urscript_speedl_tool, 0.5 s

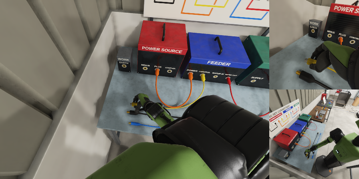R 6 733 351, -43 90 8, 4 -7 100, 18, tips 16 29 124, 24 62 125, 6 62 125, -10 43 56. Base. Head -33 58. Camera 800, 0 85 53, 100 0 0

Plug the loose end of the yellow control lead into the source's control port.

speedl(in_tool([-0.147, -0.064, -0.106, 0.12, -0.01, 0.63]), a=5)
rq_move(247)
set_thumb([0.000, 0.000, 0.000])
set_index([0.000, 0.000, 0.000])
set_middle([0.000, 0.000, 0.000])
set_ring([0.000, 0.000, 0.000])
set_base([0.000, 0.000, 0.000])
set_head([0.00, 0.00])
